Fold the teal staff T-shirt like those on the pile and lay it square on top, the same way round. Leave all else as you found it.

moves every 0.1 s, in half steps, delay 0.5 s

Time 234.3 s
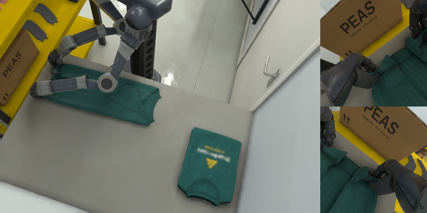C566 R372848461501599489401503517001t517542622i523559626m504558625r488553621l473555609e468802500 L361848417507599508592497460001t517457622i524442626m504441626r487446622l472445609e457794406

R519444496500500504500e515474491 L519442497502500501500t500489496i498510496m501506497e516480479
R521440496 L521440496503500503500e520482480
R523440497501500503500 L526440496
R527442494500500504500 L528440495501502503500i500511497m500506498
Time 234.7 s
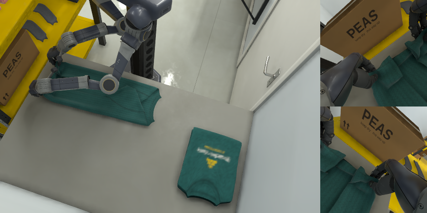C566 R374839461500599489401502516002t516541623i521558626m504558625r488553622l472554609e470798499 L362839417505600508592499460001t517457622i522442626m503442626r488447622l472446609e460792403

R529442493 L530442496
R531444494501500503500 L531444494501500503500
R533450495501498503500 L531448494503500503500
R533454495501498503500 L531452494
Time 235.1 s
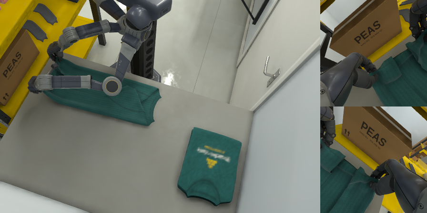C566 R378826460497599490401499516002t516540623i521558626m504558625r488552622l472554609e474793499 L366826415503599510591502459002t516458623i521442625m504442626r488448622l472446609e464788399

R531456494501500503500 L531456494502500501500
R529462493e515480505 L530462496501500503500e523486488
R528466495499500502500e515480507 L528466495501502503500
R526472496 L526470496
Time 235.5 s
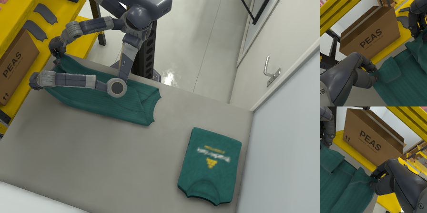C566 R386812458494599490401496516002t516540623i521558626m503558625r488552622l472554609e477789500 L374812413500599511591504459002t516459623i522442626m504442626r488448622l472446609e470785396

R521478496499500502500 L521476496
R512486499 L512486499500500500500
hold
hold
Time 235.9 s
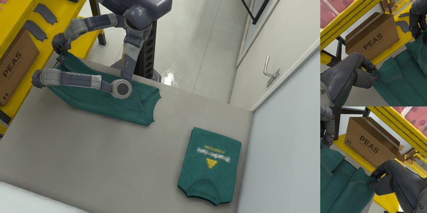C566 R392804456492599491401494516002t516541623i521558626m503558625r488552622l472554609e480785502 L381804412498599512591506458002t516459623i522442626m504442626r488448622l472446609e475783393

hold
hold
hold
L500498504
